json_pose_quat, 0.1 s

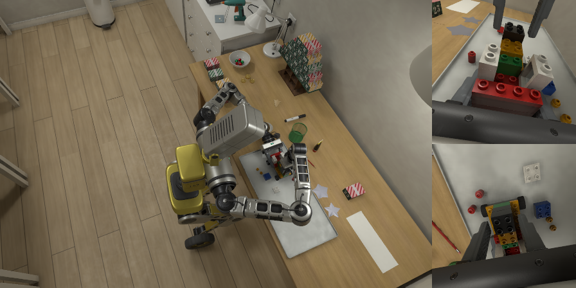R 411 -76 102, -1 0 -100, -99 -16 1, 44. L 402 -10 41, 14 -94 -31, -99 -15 0, 64. Base. Camera -115 -569 1454, 14 46 -88, 97 -24 2
{"right": {"position": [0.411, -0.076, 0.102], "rotation": [0.003, 0.761, -0.649, -0.004], "gripper": 0.044}, "left": {"position": [0.402, -0.010, 0.041], "rotation": [0.382, 0.614, -0.528, 0.446], "gripper": 0.064}, "base": [0.000, 0.000, 0.000]}

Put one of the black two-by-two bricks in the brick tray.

{"right": {"position": [0.412, -0.074, 0.091], "rotation": [-0.003, 0.761, -0.649, -0.002]}, "left": {"rotation": [0.382, 0.613, -0.528, 0.447], "gripper": 0.053}}
